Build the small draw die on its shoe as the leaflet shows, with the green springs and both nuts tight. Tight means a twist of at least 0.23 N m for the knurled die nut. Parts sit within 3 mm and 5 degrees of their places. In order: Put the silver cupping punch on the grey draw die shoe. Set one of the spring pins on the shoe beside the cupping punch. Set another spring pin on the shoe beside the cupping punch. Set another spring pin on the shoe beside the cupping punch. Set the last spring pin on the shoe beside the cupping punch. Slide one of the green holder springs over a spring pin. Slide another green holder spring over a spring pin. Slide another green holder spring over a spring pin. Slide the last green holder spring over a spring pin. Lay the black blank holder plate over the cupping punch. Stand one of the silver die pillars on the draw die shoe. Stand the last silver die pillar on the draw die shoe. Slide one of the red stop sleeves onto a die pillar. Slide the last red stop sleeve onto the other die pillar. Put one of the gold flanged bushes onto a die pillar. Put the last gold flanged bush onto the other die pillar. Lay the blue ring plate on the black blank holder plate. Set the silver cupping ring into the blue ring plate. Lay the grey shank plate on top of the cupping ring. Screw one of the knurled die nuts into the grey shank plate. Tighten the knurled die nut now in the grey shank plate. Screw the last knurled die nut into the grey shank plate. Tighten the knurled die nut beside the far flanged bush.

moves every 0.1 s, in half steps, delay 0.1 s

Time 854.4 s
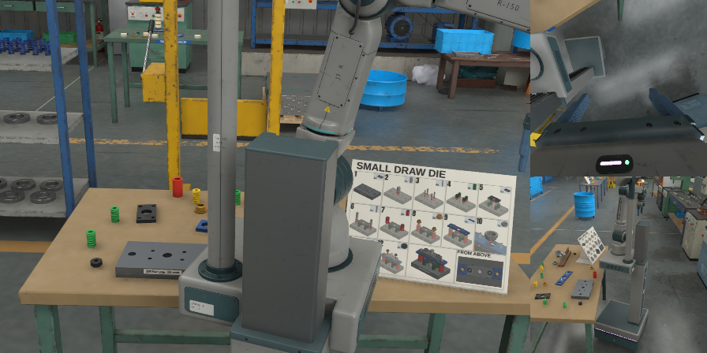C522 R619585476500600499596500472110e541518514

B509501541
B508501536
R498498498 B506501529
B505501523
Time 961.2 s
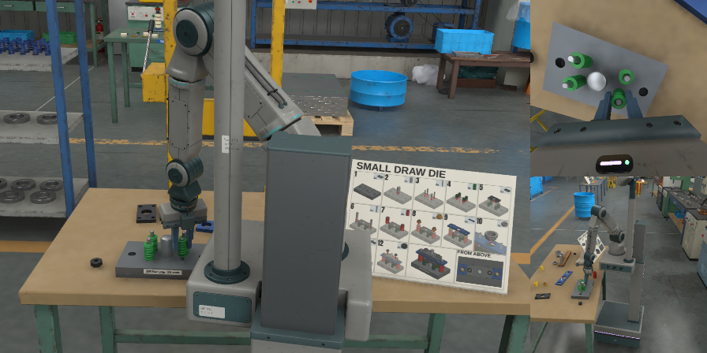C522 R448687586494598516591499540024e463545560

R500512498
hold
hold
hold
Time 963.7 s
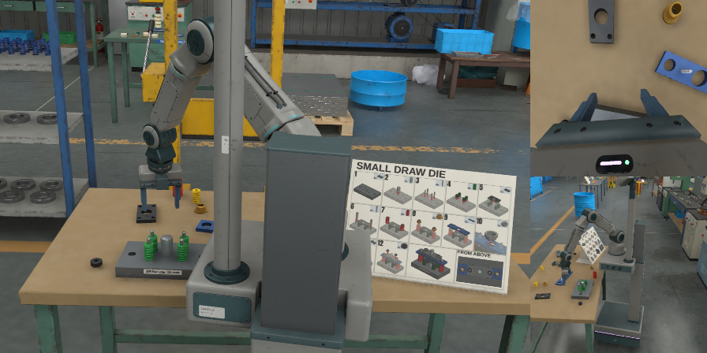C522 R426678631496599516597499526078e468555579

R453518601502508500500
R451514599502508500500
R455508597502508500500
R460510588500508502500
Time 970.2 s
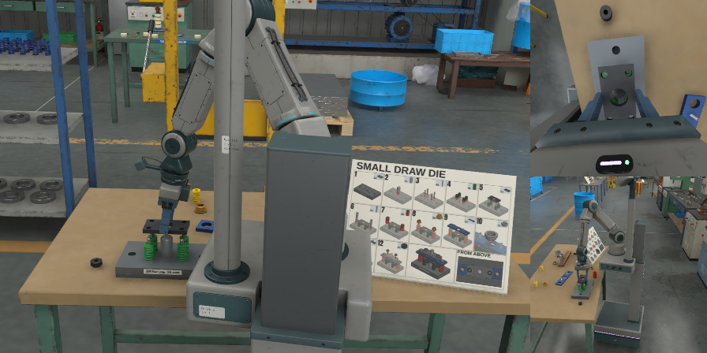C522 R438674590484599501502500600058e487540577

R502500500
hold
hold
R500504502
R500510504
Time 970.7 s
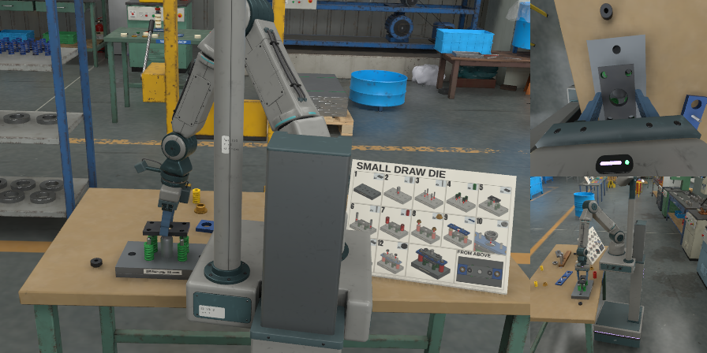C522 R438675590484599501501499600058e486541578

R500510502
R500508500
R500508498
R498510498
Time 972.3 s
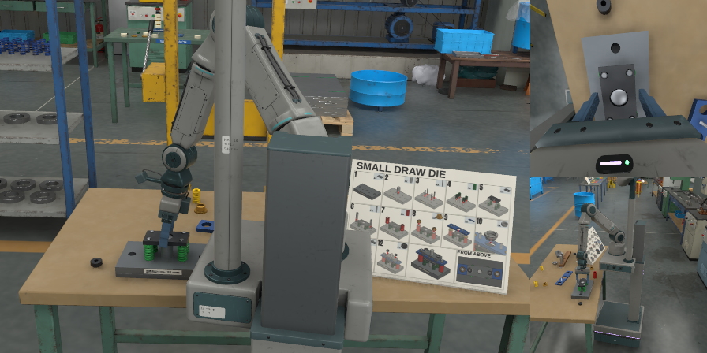C522 R438682591483599501501500600072e481545580

hold
hold
R500478500
R502454502500502500500
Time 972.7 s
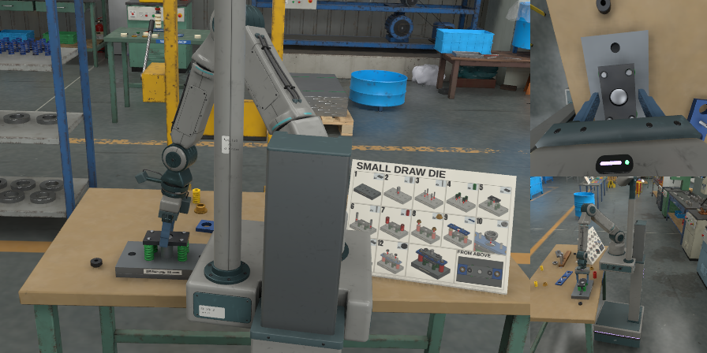C522 R438682591483599501501500600070e482545580

R513442509500510500500
R528446519500518498500
R549458534500528496500
R571470550500534496465
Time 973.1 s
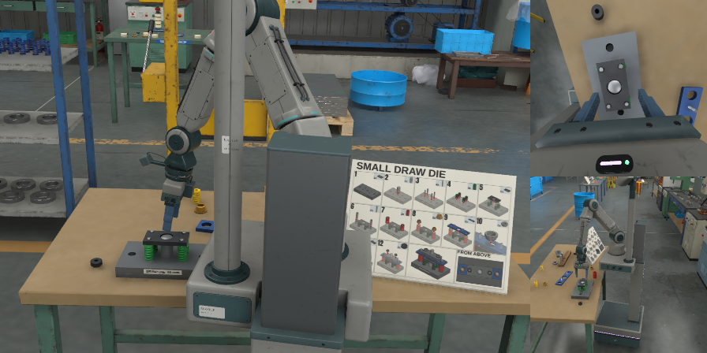C522 R444670594485599503514499599070e492536576

R593482566500542496500
R606490576498548496500
R608490580497550494500
R606486580497548494500
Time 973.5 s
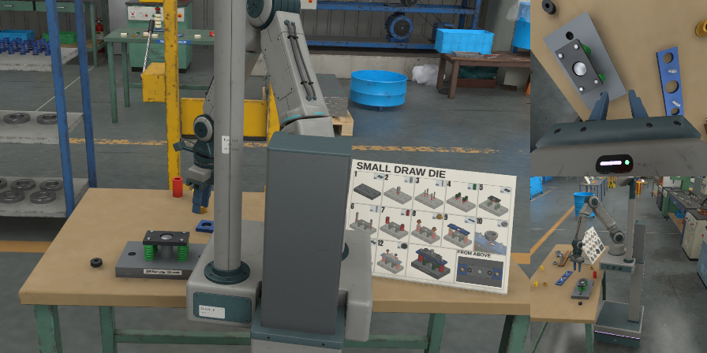C522 R462667607488599506541500591035e501534577

R606484576498548496500
R608482576498550496500
R610484578496550496500
R610488578496550496500
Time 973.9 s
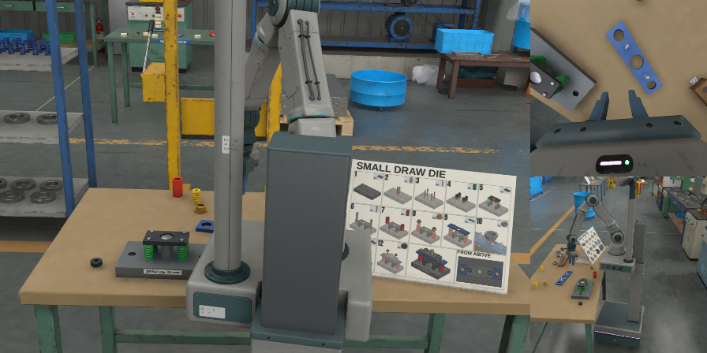C522 R486663626494600507574500567035e514533580

R609492574496550496500
R607492570496550496500
R609492572496550496500
R610492576496548496500
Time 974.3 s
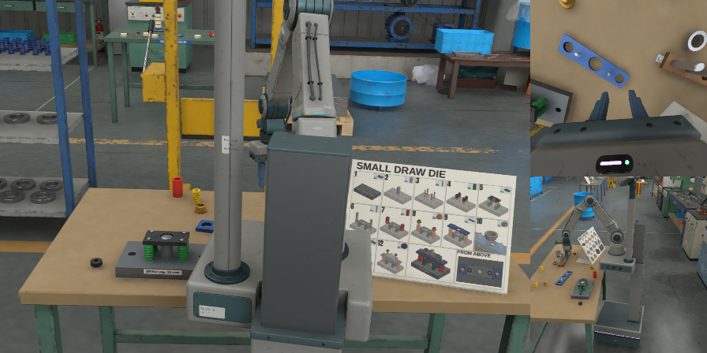C522 R506661639498600505592500540035e520535583

R605490574496546498500
R599488569496544498500
R588494560496540498500
R573506553498534498500
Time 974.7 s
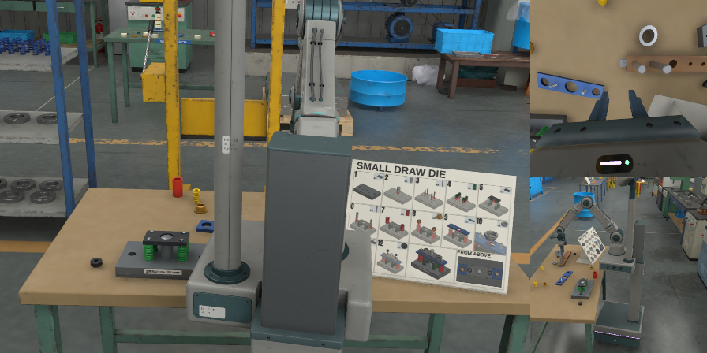C522 R530659656500600501600500504035e529542592

R550520540498526500500
R532528525498518500500
R515526513500510500500
R507520505
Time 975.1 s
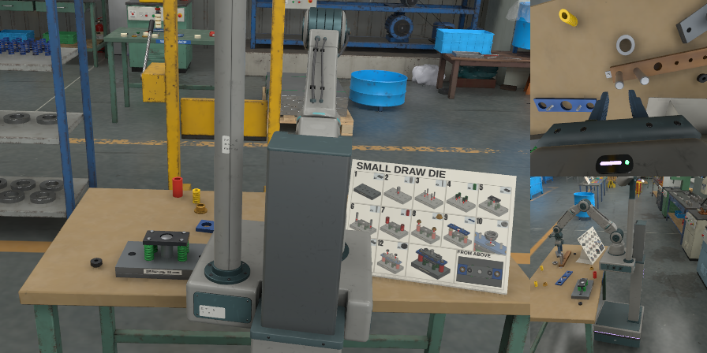C522 R537663663500600499599500490035e531548597

hold
R500504500
hold
hold
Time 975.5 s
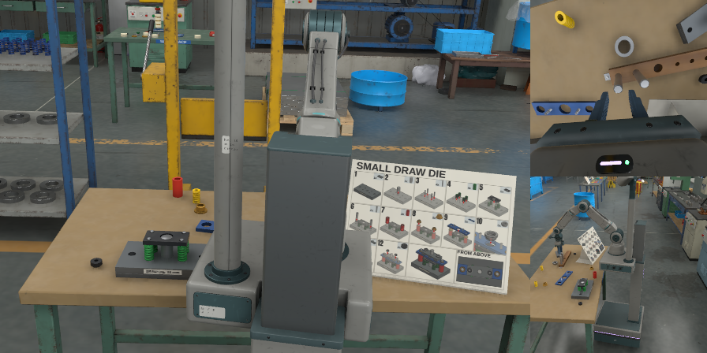C522 R537666663500600500599500489035e531549599

R500512500
R500524500
R502536500
R502540500
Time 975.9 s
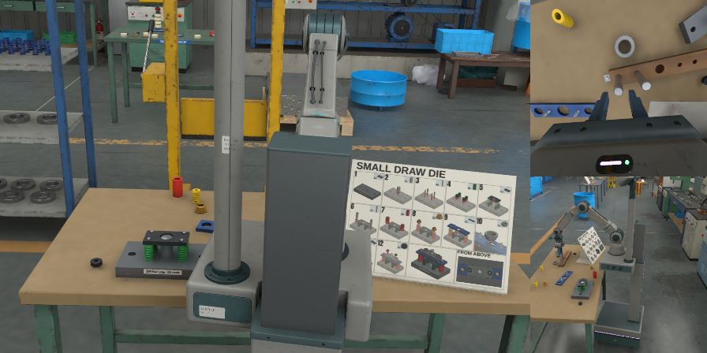C522 R537670663500600500599500489035e532552601

R502538500
R500532500
R500526500
R500522498
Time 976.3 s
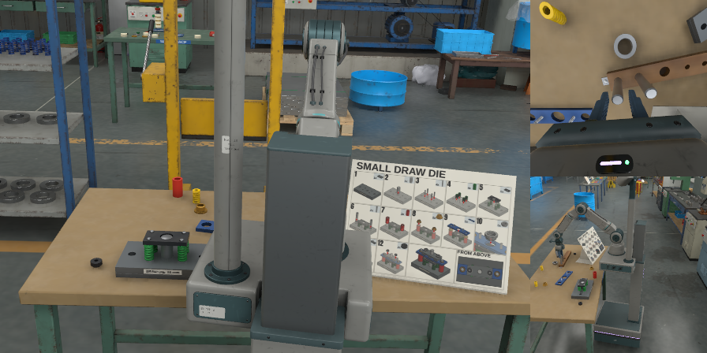C522 R538677663500600500599500489035e532555603

R500514498
R500508500
hold
hold
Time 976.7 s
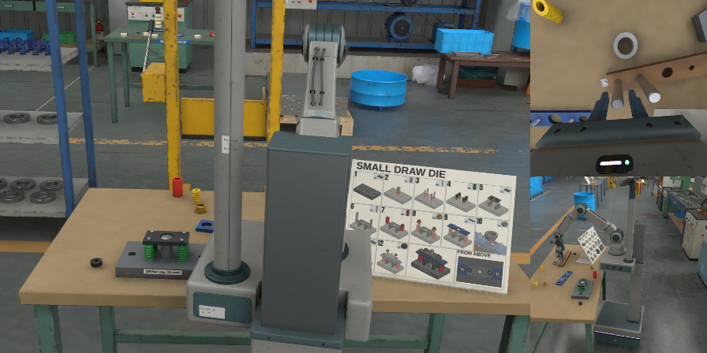C522 R538679663500600500599500489035e532557604

R500500500500500500464
hold
hold
hold
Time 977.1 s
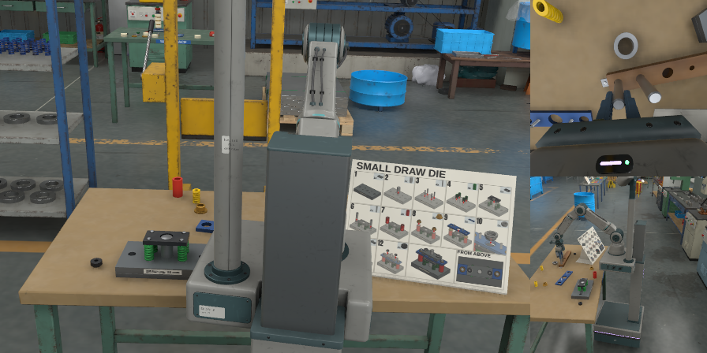C522 R538679663500600500599500489019e532557605

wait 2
R500492500
R500484500
R500468502
R500458502
R500460500
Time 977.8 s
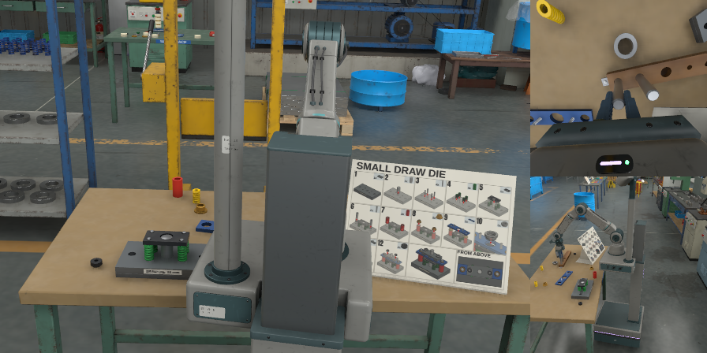C522 R538676663500600500599500489019e532555603

R500472498
R500484498
hold
hold
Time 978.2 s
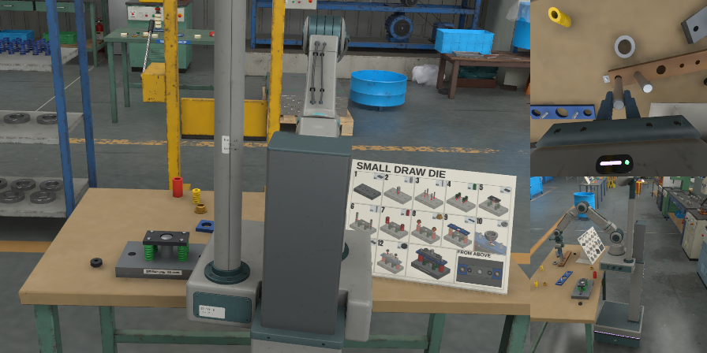C522 R538670663500600500599500489019e532552601

hold
R481490494500496500500
R458482484500492500500
R429480471500486500500
R412484460500480500500
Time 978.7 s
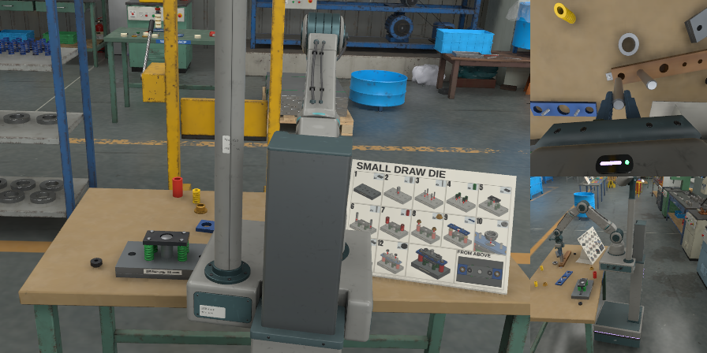C522 R532668661500600500600500493019e528549598

R402488457500478500500
R397492455500478500500
R395498454500476500500
R395500454500476500500
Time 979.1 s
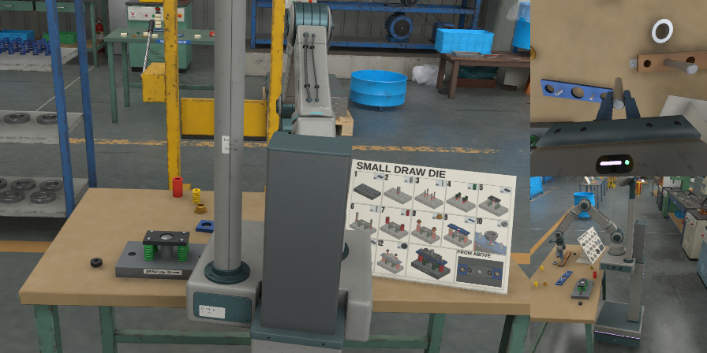C522 R514667653501600500600499507019e520544594

R393498454498476500500
R393496454498476500500
R395494454500476500500
R397492455500476500500
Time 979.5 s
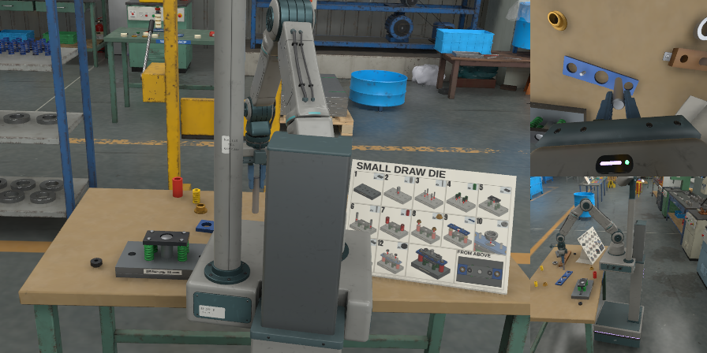C522 R492667643501600499597499525019e510542590

R398494461500476502500
R396498466500476502500
R394500464500476500500
R392500462500476500500
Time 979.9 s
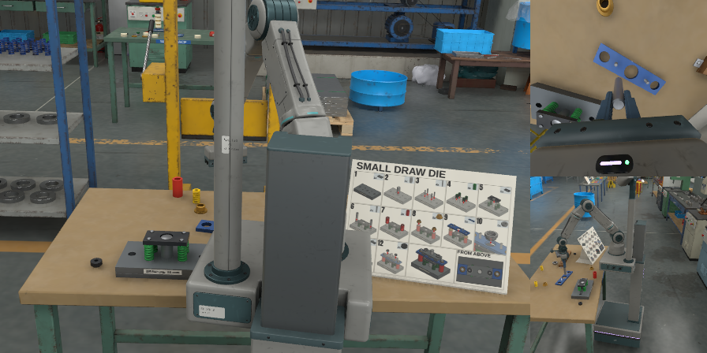C522 R467666633500600500590500544019e497542586

R396500460500476500500
R400500457500474500500
R399500453500474500500
R399498453500476502500
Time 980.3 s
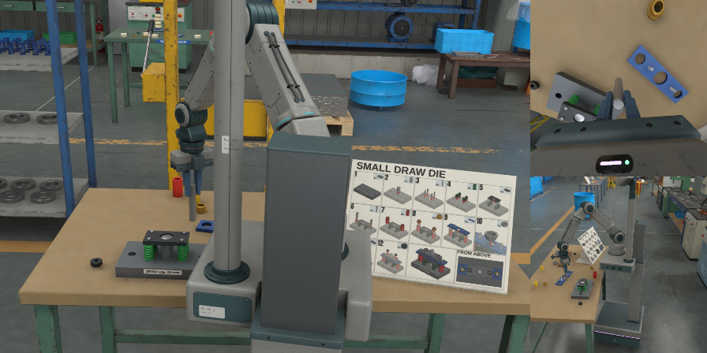C522 R448666626501600500582499557019e489544584

R401494447500476502500
R408492438500474500500
R418486423500474500500
R433484412500474500500
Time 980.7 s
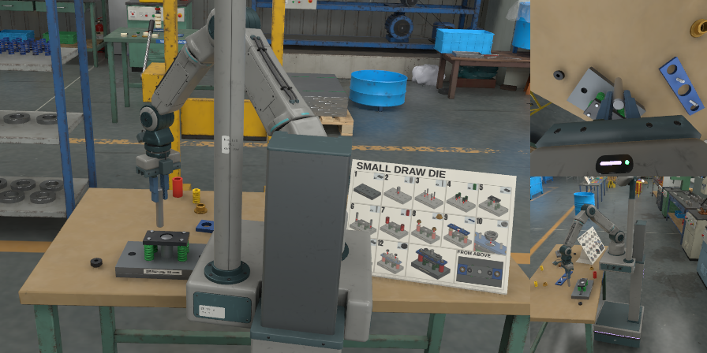C522 R427666614501600500570499572019e478546580

R452490412500478502500
R464502421500480502500
R480518440500484500500
R490528459500488500500
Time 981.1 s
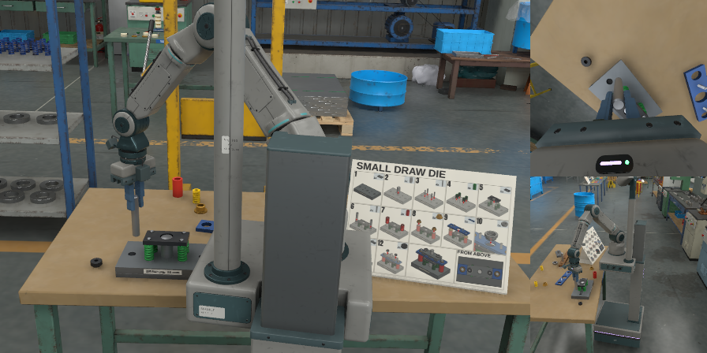C522 R415665595500600500555500583019e472545571

R500528478
R501518490500498500500
R502508498
hold
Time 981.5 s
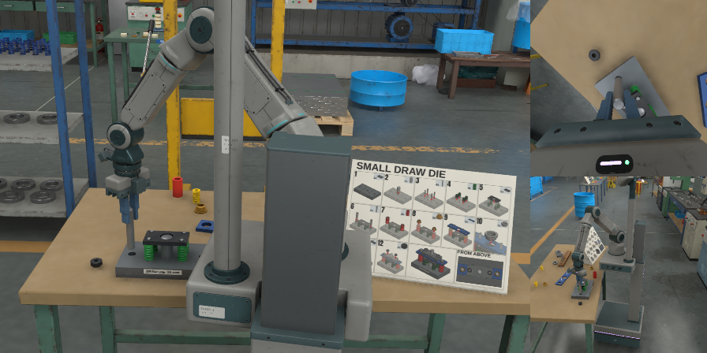C522 R415670590500600501552499585019e469547571

hold
R500498500
hold
R500506500
R502512500
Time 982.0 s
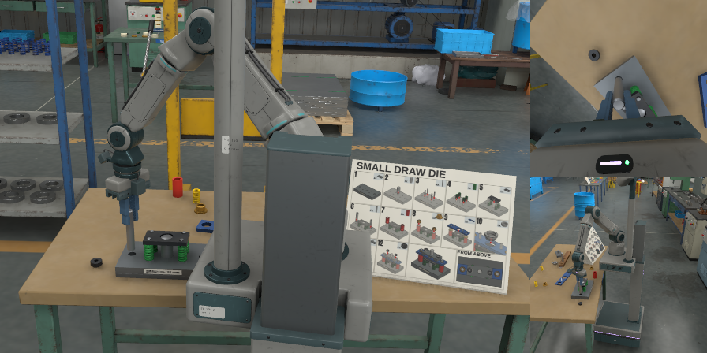C522 R415671591500600501552499585019e469547571

R502514502
R502512502
R500512502
R500512500
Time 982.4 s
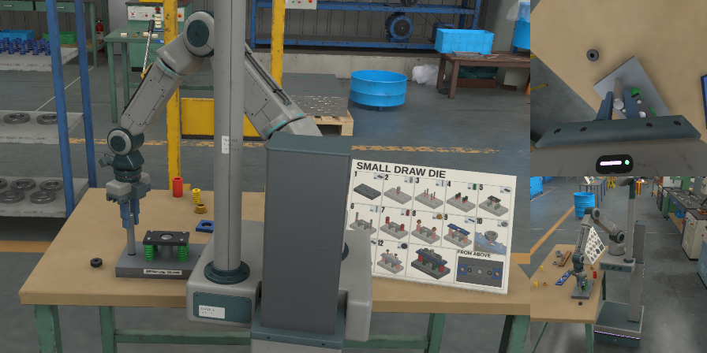C522 R415674591500600501552499585019e468549572

R500514502
R500516502
R500514500
R500510500
